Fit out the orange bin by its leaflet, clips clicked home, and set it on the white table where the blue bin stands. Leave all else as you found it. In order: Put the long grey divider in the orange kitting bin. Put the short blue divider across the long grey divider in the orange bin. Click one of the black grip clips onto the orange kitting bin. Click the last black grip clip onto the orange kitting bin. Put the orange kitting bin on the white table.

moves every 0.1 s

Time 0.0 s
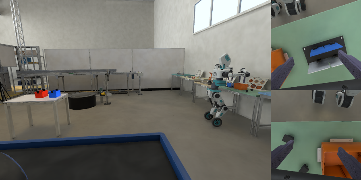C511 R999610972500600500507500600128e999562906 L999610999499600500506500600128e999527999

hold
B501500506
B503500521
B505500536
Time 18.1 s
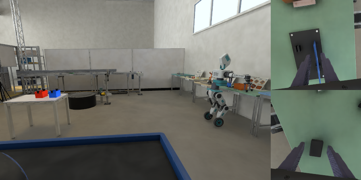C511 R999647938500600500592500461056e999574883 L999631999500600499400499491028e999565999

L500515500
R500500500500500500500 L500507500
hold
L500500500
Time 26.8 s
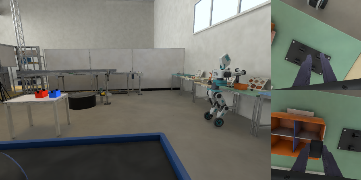C511 R999612999517599501492500600033e999557957 L999612999500600499437500578024e997561999

R501502512 L500500500
L500500499
hold
hold
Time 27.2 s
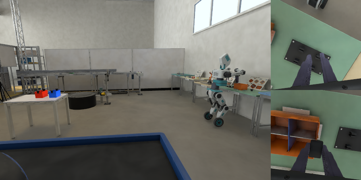C511 R999613999518598502492499600033e999557960 L999612999500600500437500577024e997560999

R501504500
R502508501
R501508501
R500506500
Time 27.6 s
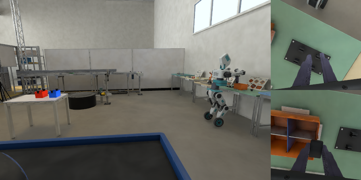C511 R999616999517598502492500600033e999559960 L999612999500600500437500577024e997560999

R499504500500500501500
R498502500500500502500
R499502500500500506500
R501502500499500509500
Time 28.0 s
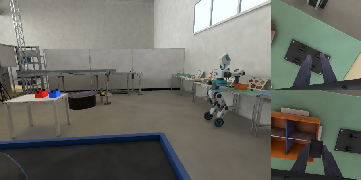C511 R999617999513599502492499600033e999560961 L999612999500600500437500577024e997560999

R503503500499500509500
R502504500499500508500
R502504500499500505500
R501504500500500502500
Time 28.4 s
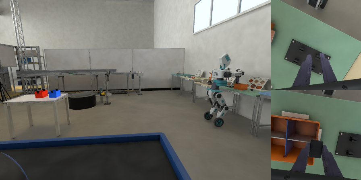C511 R999619999501600500492500600033e999561966 L999612999500600500437500577024e997560999

hold
hold
hold
R500503500
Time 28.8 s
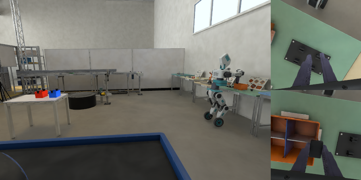C511 R999619999501600501492499600033e999561965 L999612999500600500437500577024e997560999

R500506500
R501507500
R501508500
R501510500
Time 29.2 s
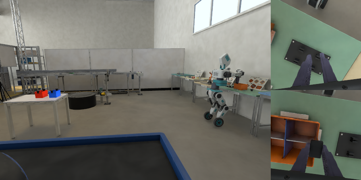C511 R999621999501600501492499600033e999562966 L999612999500600500437500577024e997560999

R501511500
R501511500500500500500
hold
R501507500
R501502499
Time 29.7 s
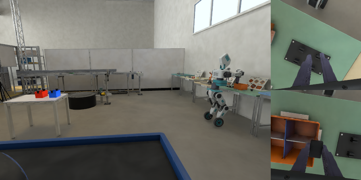C511 R999621999500600500492500600033e999562966 L999612999500600500437500577024e997561999

R501498498502500500500
R501494496503500500500
R500494497503500500500
hold
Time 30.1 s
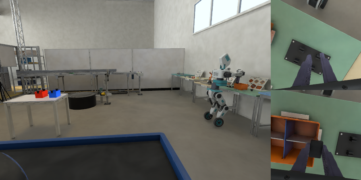C511 R999619999500600503493497600033e999562963 L999612999500600500437500577024e997561999

R500499500
hold
R500500501
R500503502499500500500
R499506504497500500523
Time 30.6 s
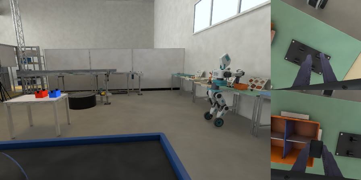C511 R999620999500600502493498600033e999562964 L999612999500600500437500577024e997560999

hold
R500501501
hold
hold
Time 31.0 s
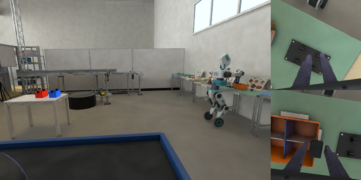C511 R999621999500600500493500600056e999562966 L999612999500600500437500577024e997560999

hold
R500498500
R500488501
R501478498500500500503
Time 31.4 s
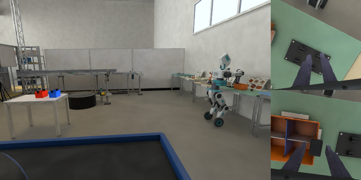C511 R999617999500600501493499600059e999561966 L999612999500600500437500577024e997560999

R506479482500504500500
R512486464500509500503
R516494453500511500500
R517499451500511500504
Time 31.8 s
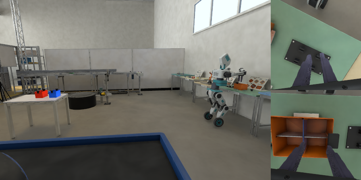C511 R999612999501600501503499600062e999558954 L999612999500600500437500577024e997560999

R517501450500511501500
R517502449499512501503 L500500499500499500504
R517501449499512500500 L500500493500496500500
R517500450500512500503 L501500487500492500503
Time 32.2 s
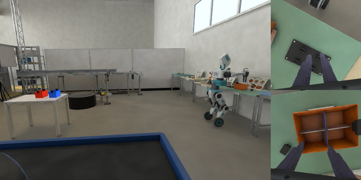C511 R999612994501600501523499597072e999559938 L999612999500600500433500574024e997560999

R517500450500512500500 L501499479500487500500
R517501450499512500504 L501499473500484500500e515494490
R517503450499512500500 L501499471500482500500e516492488
R516508452500512500500 L501500471499482500503
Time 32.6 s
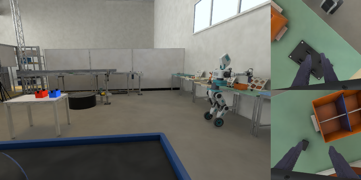C511 R999613972501600500541499591076e999560925 L999612999500600500417500556027e999558999

R513523462500513500500 L501500470499482500500
R510538474499513500500 L502499470500482500505
R506546482499512500500 L502499471500482500500
R504546486500511500500 L501500471499481500507
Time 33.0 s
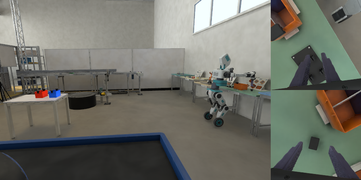C511 R999630961500600500558500582076e999567918 L999612999500600500405500531034e999557999

R502537490500508499500 L501499470499481500500
R502525493500506499500 L501499470500482500500
R501513497 L501499471500483500500
R501504499500501500500 L501499473499484500500
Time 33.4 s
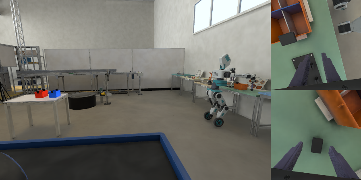C511 R999640958501600500564500577076e999572916 L999611999500600500400500504034e999555999

L500500479499487500500
L500500485500491500505
L500500493500495500500
L500500498
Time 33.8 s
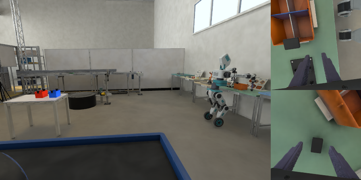C511 R999640958500600500564500577076e999572917 L999611999500600500400500492034e999554999

hold
L500500500500500499505
L500500500500500499497
L500500500500500500500
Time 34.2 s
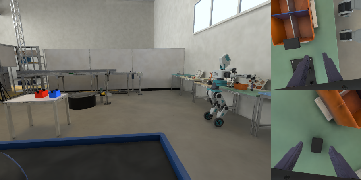C511 R999639959500600500564500577076e999572917 L999611999501600499400501492039e999554999

hold
hold
R500501501500499500500
R501501502500498500500
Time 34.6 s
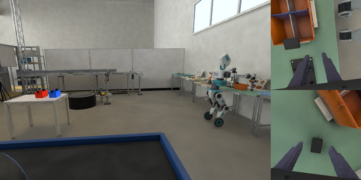C511 R999640959501600500563500578076e999572917 L999611999500600499400500492036e999554999

hold
R500500501500499500500
hold
hold
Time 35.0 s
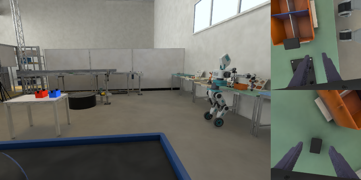C511 R999640959500600500562500579076e999572917 L999611999500600499400500492036e999554999

R501508500500501500489
R502516499500501500480
R501519499500501500500
R501515499500501500500
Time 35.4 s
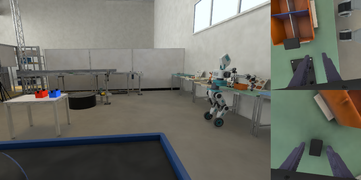C511 R999645959500600500563500578063e999575918 L999611999500600499400500492036e999554999

R500509500
hold
hold
R500499500500500500464
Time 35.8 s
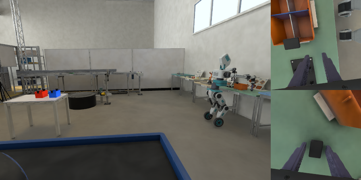C511 R999648959500600500563500578056e999576918 L999611999500600499400500492036e999554999

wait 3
R500500500
hold
hold
R500489500500499500500
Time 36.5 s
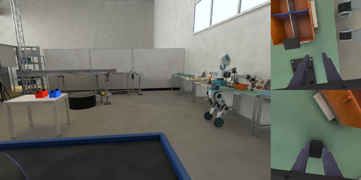C511 R999647959500600500563500578033e999576918 L999611999500600499400500492036e999554999

R500476500500497500500
R500464500500492500500
R499458500500486500500
R500455500500483500500
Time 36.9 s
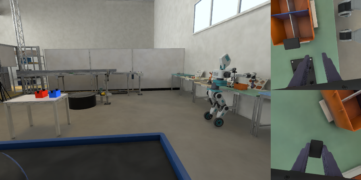C511 R999631959501600500550499587033e999569917 L999611999500600499400500492036e999554999

R500455501500483500500
R497459504500482500500
R493465507499482498500
R487475514499483496500
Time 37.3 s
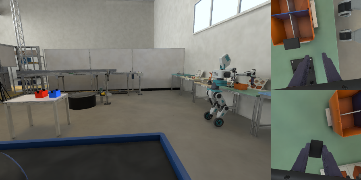C511 R999614962503600500525499597033e999561918 L999611999500600499400500492036e999554999

R481484520500484495500
R476493524500484494500
R473499527500484493500
R472503529499486494500
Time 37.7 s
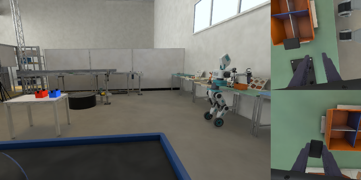C511 R999611973514599501500499600033e999560913 L999611999500600499400500492036e999554999

R472504529499489495500
R477505524500494497500
R483505516
R491504508
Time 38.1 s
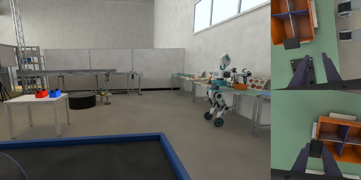C511 R999613982518598502493500600033e999561913 L999611999500600499400500492036e999554999

hold
hold
hold
R500503500
R500506499
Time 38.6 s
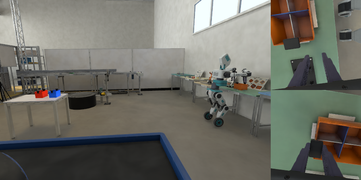C511 R999613982518598502493499600033e999561914 L999611999500600499400500492036e999554999

R500507499
R500506500
R499504500500499501500
R498502499500499502500
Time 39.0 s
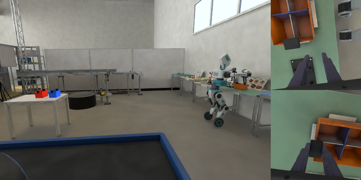C511 R999616982517599502492499600033e999563913 L999611999500600499400500492036e999554999

R499501499499500505500
R501502500499501509500
R502503501499500510500
R503504500499500508500
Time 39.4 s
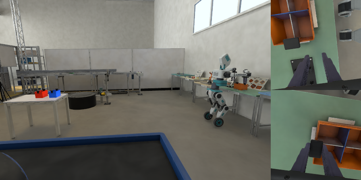C511 R999617982505600501492499600033e999563917 L999611999500600499400500492036e999554999

R502504500499500505500
R501504500
hold
R500500500500500500500
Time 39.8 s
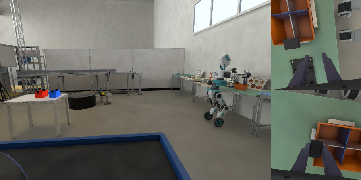C511 R999619982501600500492500600033e999564919 L999611999500600499400500492036e999554999

R500500500
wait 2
R500503500
R500506500
R500507500
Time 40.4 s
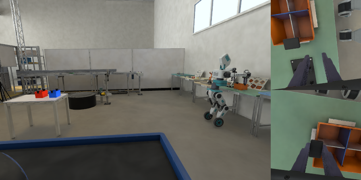C511 R999620982501600500492500600033e999564919 L999611999500600499400500492036e999554999

R500506500
R500509500
R500511500
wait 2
R500506500
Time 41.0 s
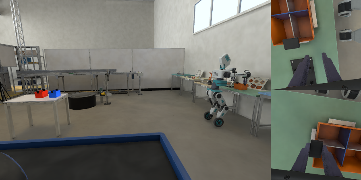C511 R999620982501600500492500600033e999565919 L999611999500600499400500492036e999554999

R500501500
R500497502498500500500
R500494504497500500500
R500494503497500500500
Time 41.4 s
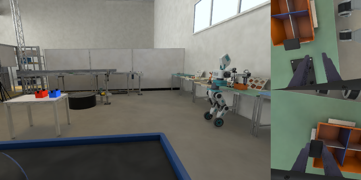C511 R999619983501600498492502600033e999564921 L999611999500600499400500492036e999554999

hold
L500500500
hold
R500500499
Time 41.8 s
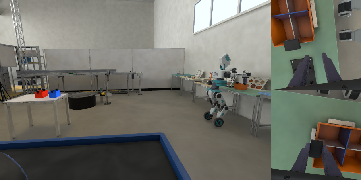C511 R999619983501600497492503600033e999563922 L999611999500600499400500492036e999554999

R500503498502500500500
R500505496503500500523
R500504497
hold
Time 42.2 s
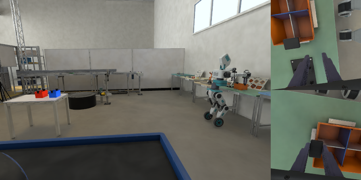C511 R999620982501600500492500600046e999564919 L999611999500600499400500492036e999554999

R500500500500500500500
hold
hold
R500498500
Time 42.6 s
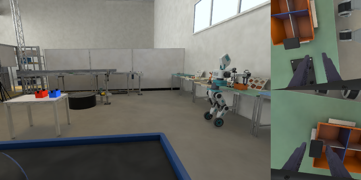C511 R999620982501600500492500600056e999564919 L999611999500600499400500492036e999554999

R500490500
R499480498500500500505 L500500498500500500503
R497474488 L501501488
R494474476500500500514e491485482 L502502476500500500496
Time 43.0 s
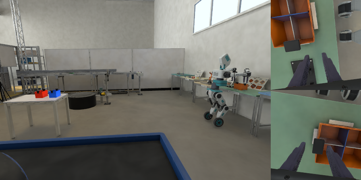C511 R999611978501600500492500600069e999561918 L999612999500600499400500491036e999554999

R491483465e484482471 L503503463
R488493457500500501509e478489463 L503504455500500500493
R487497454 L503505452
R487498454500500501509 L504507453
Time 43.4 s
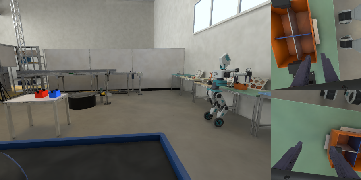C511 R999608959501600501492499600087e999557903 L999613999499600500400499492029e999553999

R487498454 L503517465
R487498454499500500508 L502526479
R488497456 L501531491
R489496459500500501504 L500530498
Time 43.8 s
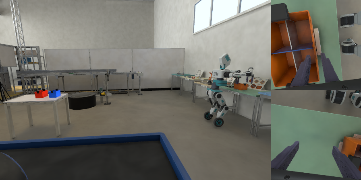C511 R999607939501600501492499600100e999559889 L999625999500600500400500491029e999558999

R491497467 L500527500
R494499478 L500522500
R497500489 L501512500
L500504500
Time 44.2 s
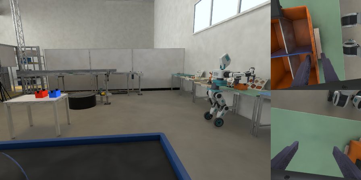C511 R999606931500600501492499600100e999560884 L999633999500600499400500491029e999563999

hold
R500500500 L500500501500501500471
hold
hold
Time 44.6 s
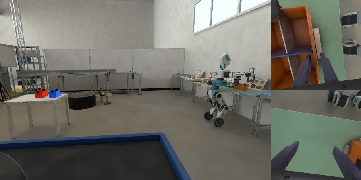C511 R999606931500600501492499600100e999560884 L999633999500600499400500492027e999563999

hold
hold
hold
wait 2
L500490499500500500500
